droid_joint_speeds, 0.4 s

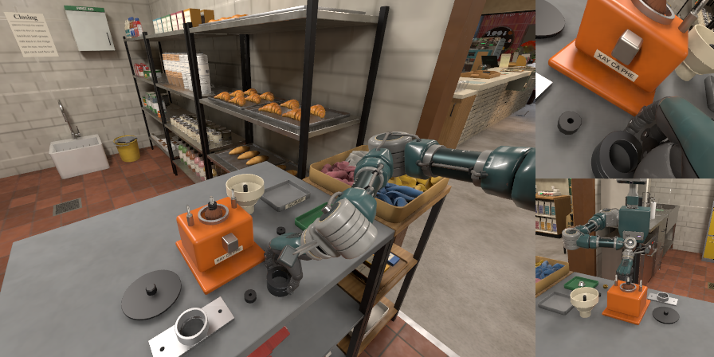R joints 78 27 -94 123 39 -96 113, 463 31 24, 4 13 -99, 97 -26 0, 31, tips 14 17 124, 16 82 125, 6 45 63, -10 43 55, -22 42 51. Torso joints 647. Base. Camera 262 326 467, 55 -69 -48, -79 -62 -1

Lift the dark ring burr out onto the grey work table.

[0.01, 0.00, 0.02, 0.00, 0.02, -0.01, -0.01, 0.63, -0.010, -0.067, 0.011, -0.005, 0.081, 0.012, 0.000, 0.000, 0.000, 0.000, 0.000, 0.000, 0.000, 0.000, 0.000, 0.000, 0.000, 0.000, 0.000]
